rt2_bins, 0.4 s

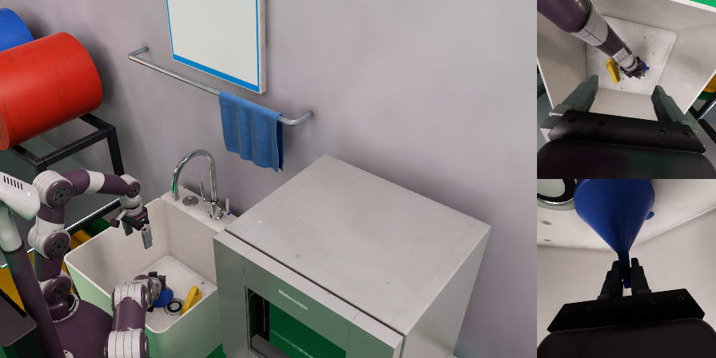R 504 294 650, 56 60 -57, -74 68 -1, 18. L 395 190 1014, 0 0 -100, 0 100 0, 94. Camera -392 -1087 2308, 61 53 -59, 65 -76 -1

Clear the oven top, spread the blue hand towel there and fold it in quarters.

0 128 128 128 128 128 128 135 128 128 128 128 128 128 0
